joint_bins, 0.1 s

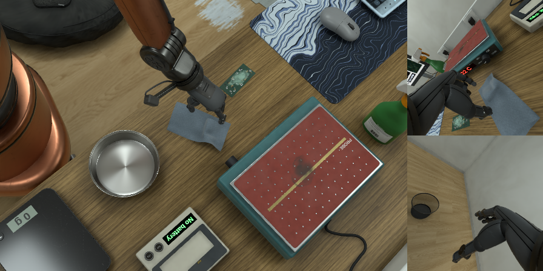R joints -28 39 -3 102 -73 30 83, 536 16 993, 0 0 -100, 100 0 0, 81, tips 13 -10 103, 18 89 104, 3 90 105, -11 90 102. L joints 85 34 4 106 -16 -17 2, 141 682 808, 1 1 -100, -36 -93 -1, 38, tips 13 -6 104, 13 -75 105, 5 -37 62, -8 -34 55. Torso joints 112. Camera 558 632 1775, -35 4 -93, -4 100 6

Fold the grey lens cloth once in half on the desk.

128 128 128 128 128 128 128 255 128 128 128 128 128 128 128 128 128 128 128 128 130 131 130 127 124 126 128 147 128 128 128 128 128 128 128 128 128 128 128 128 128
